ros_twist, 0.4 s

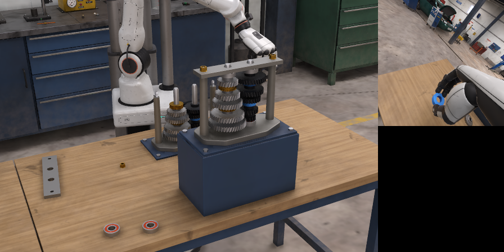R 312 501 998, 0 1 -100, 73 68 1, 31, tips 21 39 176, 34 92 178, 8 91 177, -14 61 80, -31 59 72. Base. Camera 2159 -73 1676, -90 13 -43, 16 99 -2

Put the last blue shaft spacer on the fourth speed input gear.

twist: {linear: {x: 0.074, y: -0.152, z: 0.113}, angular: {x: -0.01, y: -0.01, z: 0.13}}
gripper: {position: 0.016}
thumb: {thumb_x: 0.000, thumb_y: 0.000, thumb_z: 0.000}
index: {index_x: 0.000, index_y: 0.000, index_z: 0.000}
middle: {middle_x: 0.000, middle_y: 0.000, middle_z: 0.000}
ring: {ring_x: 0.000, ring_y: 0.000, ring_z: 0.000}
little: {little_x: 0.000, little_y: 0.000, little_z: 0.000}
cmd_vel: {linear: {x: 0.000, y: 0.000}, angular: {z: 0.000}}
